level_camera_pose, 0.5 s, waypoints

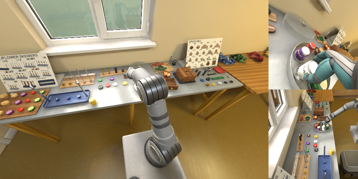R 44 562 551, 1 100 0, 69 0 73, 37, tips 13 14 104, 18 63 105, 3 63 105. Base. Camera 636, 0 75 66, 100 0 0
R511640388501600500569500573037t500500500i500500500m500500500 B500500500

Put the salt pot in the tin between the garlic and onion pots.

R511646388500600500569500573022t500521495i499486497m501492498
